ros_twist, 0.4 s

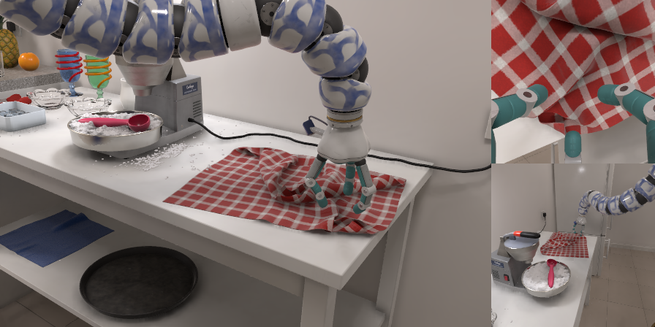R 599 -629 49, 15 -4 -99, 61 -78 12, 56, tips 0 -36 147, 31 18 147, -31 18 146. Camera -137 -893 406, 78 51 -36, 56 -83 3

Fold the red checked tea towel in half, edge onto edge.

twist: {linear: {x: 0.006, y: 0.015, z: -0.008}, angular: {x: -0.02, y: 0.28, z: 0.40}}
gripper: {position: 0.056}
thumb: {thumb_x: 0.000, thumb_y: 0.000, thumb_z: 0.000}
index: {index_x: 0.000, index_y: 0.000, index_z: 0.000}
middle: {middle_x: 0.000, middle_y: 0.000, middle_z: 0.000}
